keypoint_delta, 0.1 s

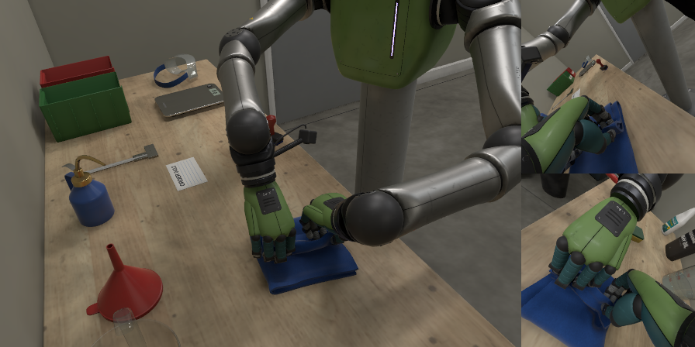R -16 538 525, -7 98 19, 31 20 -93, 5, tips 15 41 123, 20 61 125, 4 61 125, -12 56 121, -28 57 109. L 85 538 540, -7 98 20, 32 21 -93, 5, tips 16 -40 123, 21 -61 125, 4 -60 125, -13 -57 122, -27 -58 109. Camera 1476, -5 58 81, 100 9 0

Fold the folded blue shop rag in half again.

R498493505501500496498498504t502514494i500489496m500495498r500500500l500500500 L498492504498498504502500495t501485494i500510496m500505498r500501499l500500500
